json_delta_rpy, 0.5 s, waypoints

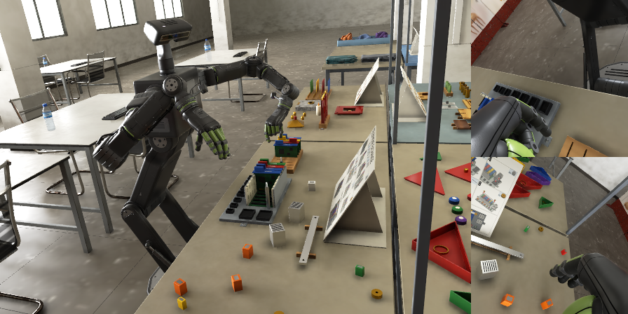R 381 -452 338, 0 0 -100, 94 -34 0, 96, tips 15 -12 123, 21 106 124, 4 106 125, -13 107 122, -28 104 102. L 411 202 150, 1 3 -100, 58 81 3, 36, tips 14 -11 125, 15 -81 125, 6 -44 74, -10 -40 66, -22 -39 60. Base. Camera 855 -1504 756, -33 87 -36, 94 32 -10

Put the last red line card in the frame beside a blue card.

{"right": {"position": {"x": 0.1, "y": 0.0, "z": -0.1}, "thumb": {"thumb_x": -0.1, "thumb_y": 0.0, "thumb_z": 0.0}, "middle": {"middle_x": -0.1, "middle_y": 0.0, "middle_z": 0.0}}, "left": {"position": {"x": 39.3, "y": 69.2, "z": -4.8}, "rotation": {"roll": 0.1, "pitch": -0.5, "yaw": -33.7}, "thumb": {"thumb_x": 0.0, "thumb_y": 0.7, "thumb_z": 0.2}, "index": {"index_x": 0.1, "index_y": 0.6, "index_z": 0.1}, "middle": {"middle_x": 0.0, "middle_y": 0.0, "middle_z": 0.1}, "ring": {"ring_x": 0.0, "ring_y": 0.0, "ring_z": -0.4}, "little": {"little_x": 0.4, "little_y": 0.0, "little_z": -0.7}}, "base": {"forward": 0.0, "left": 0.1, "turn_left": 0.0}}
